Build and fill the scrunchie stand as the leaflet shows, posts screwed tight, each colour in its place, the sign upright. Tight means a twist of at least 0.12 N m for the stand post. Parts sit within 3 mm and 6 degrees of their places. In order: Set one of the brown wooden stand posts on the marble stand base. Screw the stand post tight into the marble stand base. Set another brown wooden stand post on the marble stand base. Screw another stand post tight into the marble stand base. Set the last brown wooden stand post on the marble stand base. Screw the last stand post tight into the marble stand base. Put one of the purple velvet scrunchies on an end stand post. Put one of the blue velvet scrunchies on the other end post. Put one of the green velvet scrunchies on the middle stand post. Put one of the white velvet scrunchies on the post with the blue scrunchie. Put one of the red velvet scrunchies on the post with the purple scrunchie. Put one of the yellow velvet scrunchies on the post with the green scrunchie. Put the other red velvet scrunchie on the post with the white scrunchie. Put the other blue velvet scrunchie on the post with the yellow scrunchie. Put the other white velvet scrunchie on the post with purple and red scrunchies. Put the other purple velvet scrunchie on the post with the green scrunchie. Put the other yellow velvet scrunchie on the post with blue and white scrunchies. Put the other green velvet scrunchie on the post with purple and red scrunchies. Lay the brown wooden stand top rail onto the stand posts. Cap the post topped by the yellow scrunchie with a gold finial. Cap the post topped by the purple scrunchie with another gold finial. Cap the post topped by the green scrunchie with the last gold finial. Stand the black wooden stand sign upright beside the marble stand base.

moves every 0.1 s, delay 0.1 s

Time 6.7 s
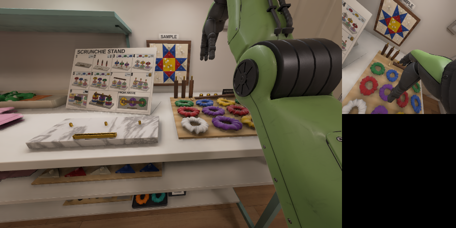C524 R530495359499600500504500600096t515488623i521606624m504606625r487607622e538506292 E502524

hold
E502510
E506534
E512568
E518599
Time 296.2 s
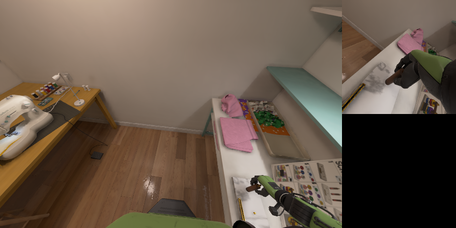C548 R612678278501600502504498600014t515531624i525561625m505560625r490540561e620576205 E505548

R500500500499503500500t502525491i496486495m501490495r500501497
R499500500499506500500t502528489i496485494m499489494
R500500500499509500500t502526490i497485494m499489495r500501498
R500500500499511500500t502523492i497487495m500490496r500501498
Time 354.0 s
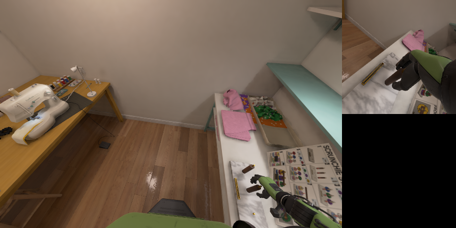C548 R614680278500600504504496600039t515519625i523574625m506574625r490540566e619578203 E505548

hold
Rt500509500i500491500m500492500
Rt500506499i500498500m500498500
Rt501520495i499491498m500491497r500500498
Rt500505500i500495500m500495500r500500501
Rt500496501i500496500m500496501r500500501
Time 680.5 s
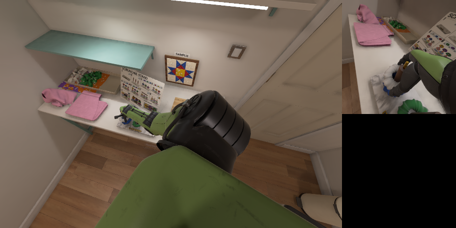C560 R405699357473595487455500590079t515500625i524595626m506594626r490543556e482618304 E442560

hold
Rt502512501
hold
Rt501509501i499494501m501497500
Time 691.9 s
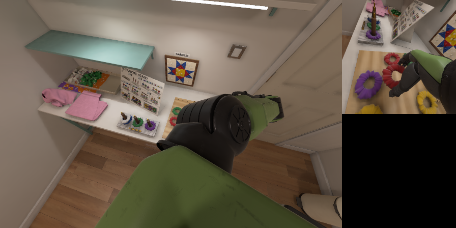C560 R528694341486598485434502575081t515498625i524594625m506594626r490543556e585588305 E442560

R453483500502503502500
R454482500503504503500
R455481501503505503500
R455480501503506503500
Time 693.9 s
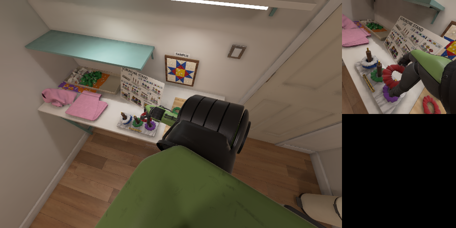C560 R458673343466594492478500598081t515498625i524594625m506594626r490543556e547626291 E442560

R500501500
R501505500
R501510501500499500500t501509501i499494501r500501500
R501515501500498500500
R501519501500498500500
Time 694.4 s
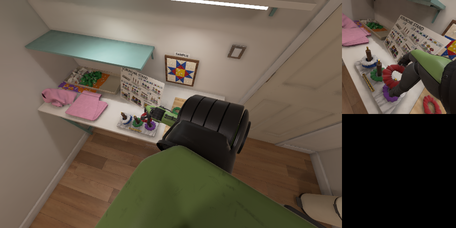C560 R458676344466594492477500597081t515498625i524594625m506594626r490543556e547626290 E442560

R500522500500498500500
R499523500500498500500
R499524500500498500500
R500523500500498500500
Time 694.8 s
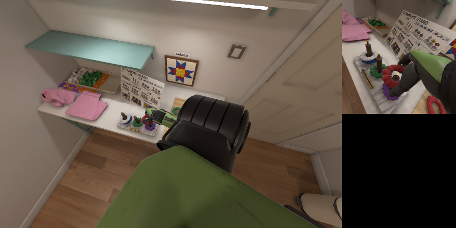C560 R458686344466594491474500597081t515498625i524594626m506594626r490543556e544628288 E442560

R500523500500498500500
R500523500500498500500
R500523500
R499521500500499500500
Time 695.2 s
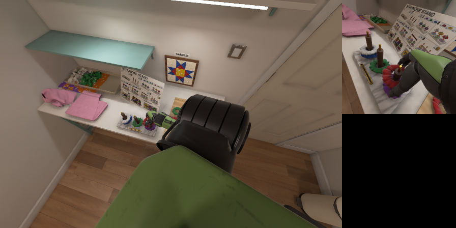C560 R458696343467594490471500596081t515498625i524594626m506594626r490543556e541629287 E442560

R500517500500499500500
R501512499
R500506499
R500502500
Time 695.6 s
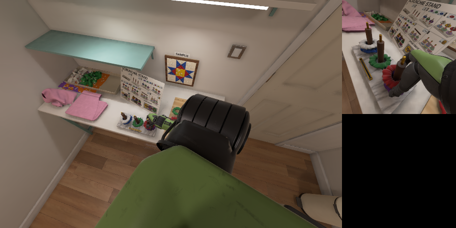C560 R458702343467594489470500596081t515498625i524594626m506594626r490543556e538630286 E442560

hold
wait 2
Rt499507501i500495501m500497500
Rt500502500i500498500m500499500
Rt500499500i500501500m500501500
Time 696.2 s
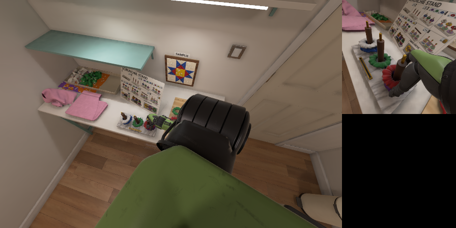C560 R458703343467594490470500596081t515498625i524594626m506594626r490543556e538630286 E442560

Rt500498500i500502500m500502500
Rt500497500i500504500m500504500
Rt500496500i500504500m500505500
Rt500494499i499507500m500510500r500498504
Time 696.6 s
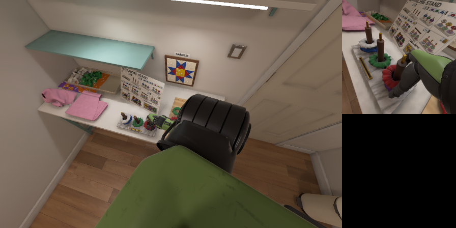C560 R458703343467594490470500596088t515495625i524598626m506597626r490543556e538630286 E442560

Rt500494499i500507499r500497506
Rr500497507
Rr500499505
Rr500500504
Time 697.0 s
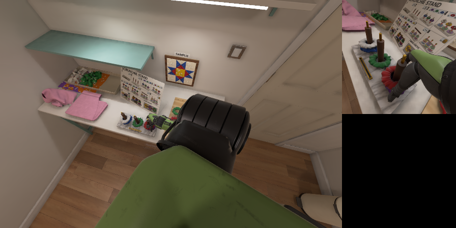C560 R458703343467594490470500596096t515488623i524606624m506606626r490540562e538630286 E442560

hold
Rm501501500r500500502
hold
hold
R500495500
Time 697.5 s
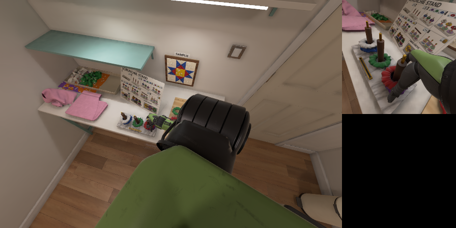C560 R458703343467594490470500596096t515488623i524606624m507606626r490540566e538630286 E442560

R500490500
R501489500501500503500
R503491500502500505500
R508493501503499505500
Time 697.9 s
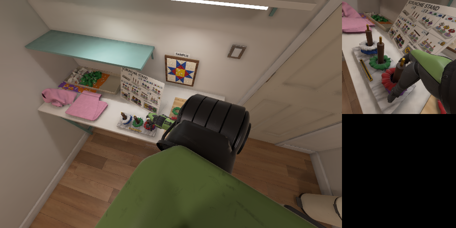C560 R458699343464593491471498596096t515488623i524606624m507607626r490540566e541629286 E442560

R512495502503498505500
R520499504503498504500
R527500506504497503500
R535501507504496502500
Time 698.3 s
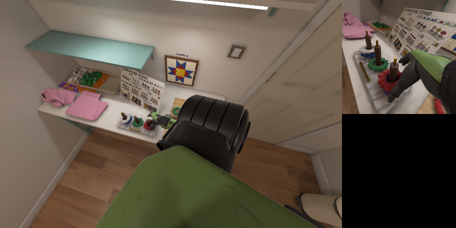C560 R464697345459591494468492595096t515488623i524606624m507607626r490540566e550626288 E442560

R541502508504495500500
R546503509503495499500
R547503509503495498500
R547504510502495497500
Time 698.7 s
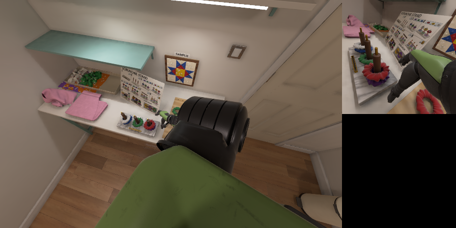C560 R482698348459591496462487591096t515488623i524606624m507607626r490540566e563617293 E442560

R547504510502495497500
R548504510501495497500
R548504511501496496500
R548503512500497496500
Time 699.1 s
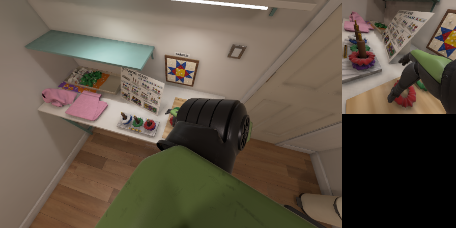C560 R503700352463593495454487588096t515488623i524606624m507607626r490540566e572608299 E442560

R548502512500498496500
R548502512499498496500
R548501511499499496500
R548500511499500495500
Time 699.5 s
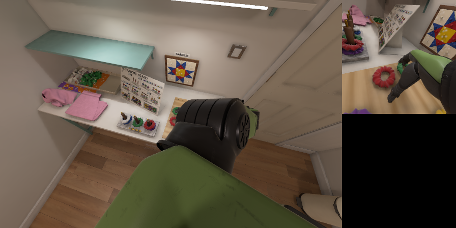C560 R524701358469595494451490586096t515488623i524606624m507607626r490540566e576601303 E442560

R548499510499500495500
R548498509499501495500
R547498509499502495500
R544499507499503495500
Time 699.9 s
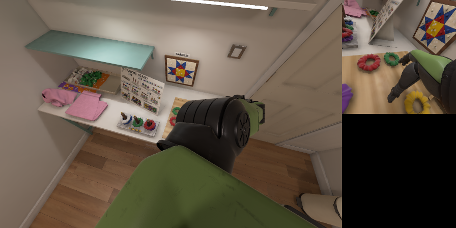C560 R544700362476597492451495587096t515488623i524606624m507607626r490540566e579596306 E442560

R540499506499504495500
R534499505500503495500
R527499504500503496500
R519499503
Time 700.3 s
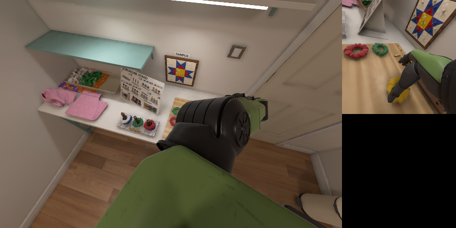C560 R561700364482598492455499589096t515488623i524606624m507607626r490540566e579594307 E442560

R512499502500502499500
R506500501500501499500
hold
hold
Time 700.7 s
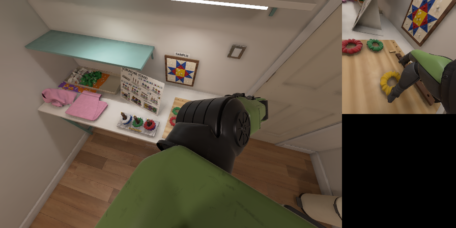C560 R565700365483598492457500590096t515488623i524606624m507607626r490540566e579594307 E442560

hold
R499502500500502500500
R499505500500504500500
R499509499500506500500
R498512499500508500500
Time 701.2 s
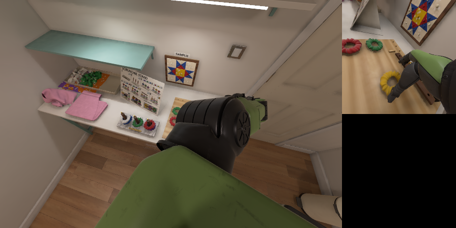C560 R565701365483598493460500592096t515488623i524606624m507607626r490540566e578596306 E442560

R498516500500510500500
R499518500500511500500
R500518499500510500500
R500516499500509499500
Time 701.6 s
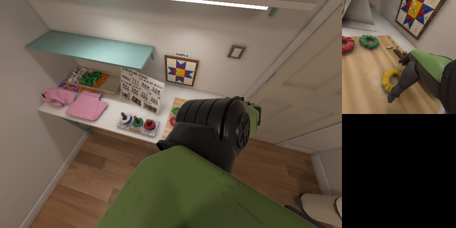C560 R565708365482598495474500597096t515488623i524606624m507607626r490540566e574603304 E442560

R500513500500507499500
R500509500500505500500
hold
hold
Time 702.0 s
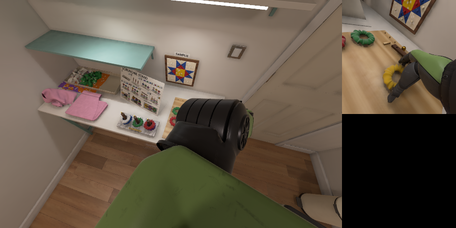C560 R565713365482598497483500599096t515488623i524606624m507607626r490540566e570607303 E442560

hold
hold
Rt500507502i500496501m500496500
R500500500t500514502i500488501m500488500
Ri500488501
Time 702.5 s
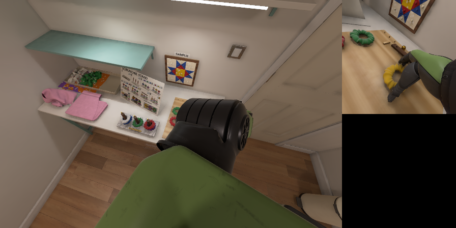C560 R565713365482598497483500599093t515493624i524600626m507602626r490540566e570607303 E442560

Rt500508500i500496500m500490500
Rt500495500i500502500
Rt500498500i499498500m500499500
Rt500502501i499495501m500498500r500500498
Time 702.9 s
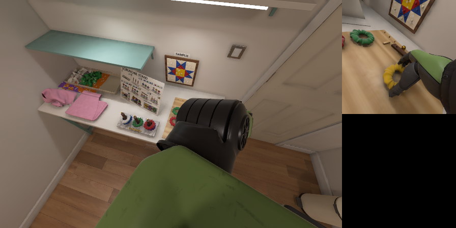C560 R565713365482598497483500599085t515495625i524597626m507594626r490540566e570607303 E442560

Rt500511502i499492501m500496500r500500497
hold
Ri500495500m500495500r500500497
Rr500500497
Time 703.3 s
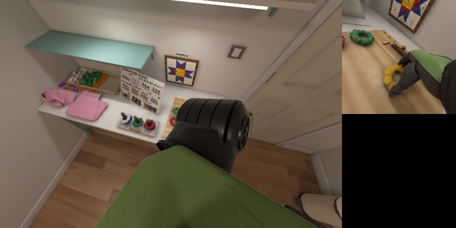C560 R565713365482598497483500599081t515498626i523593626m507594626r490540563e570607303 E442560

Rt501507501
Rt501508501r500500497
hold
R500497500500498500500
R500493500500496500500t500508501i500494501m499495500r500501497
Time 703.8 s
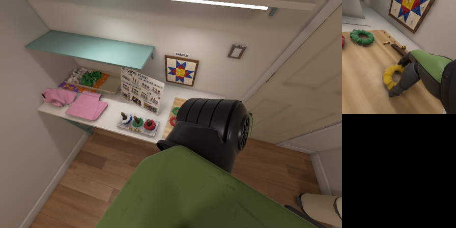C560 R565713365482598497483500598080t515498626i524593626m507593626r490540559e571607303 E442560

R500488501500494500500
R500485500500492500500
R500484500500491499500t500509501i500495500r500501499
R499484500499491497500
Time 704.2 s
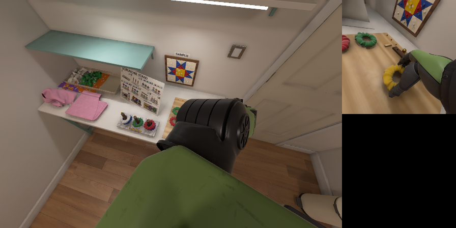C560 R565708365482598495473500596080t515497625i524592626m506593626r490541556e576601305 E442560

R494486501499493496500
R488489501499495497500
R481491500499496497500
R475491500500495498500
